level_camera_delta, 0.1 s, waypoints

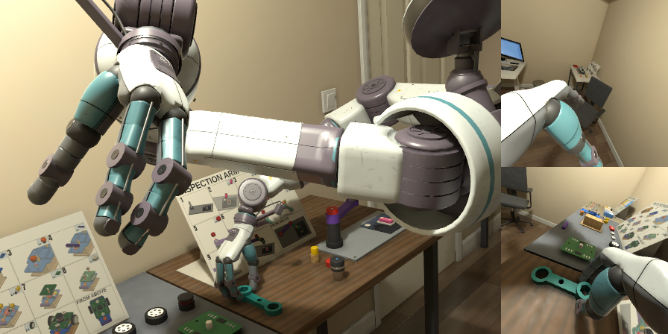R -90 696 1303, 13 98 -16, -76 -1 -65, 36, tips 21 29 153, 34 85 155, 9 86 155. L -157 137 432, -53 70 -48, -67 0 74, 119, tips 21 14 152, 30 -130 154, 6 -130 154. Base. Camera 720, -3 27 96, 99 10 0

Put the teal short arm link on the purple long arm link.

R501500501499500500483t502519496i499494498m500491497 L500500501t500500500i500500500m500500500 B500500500
